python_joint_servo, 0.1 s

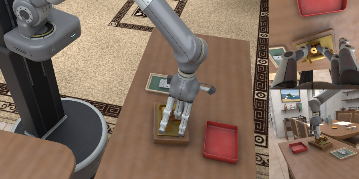R joints -16 51 -24 74 3 68 53, 745 21 94, 1 0 -100, 13 -99 0, 15, tips 0 -22 176, 30 92 180, 0 17 177, -30 129 153. Torso joints 731. Camera 977 -684 898, -38 61 -69, 85 53 0
arm.servo_j([-0.280, 0.896, -0.417, 1.296, 0.061, 1.181, 0.918])
arm.gripper.move(0.015)
arm.move_thumb(0.000, -0.022, 0.176)
arm.move_index(0.030, 0.092, 0.180)
arm.move_middle(0.000, 0.017, 0.177)
arm.move_ring(-0.030, 0.129, 0.153)
torso.move(0.731)

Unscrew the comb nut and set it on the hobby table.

arm.servo_j([-0.260, 0.885, -0.380, 1.306, 0.023, 1.175, 0.783])
arm.gripper.move(0.000)
arm.move_thumb(0.000, -0.015, 0.174)
arm.move_index(0.030, 0.094, 0.178)
arm.move_middle(0.000, 0.003, 0.171)
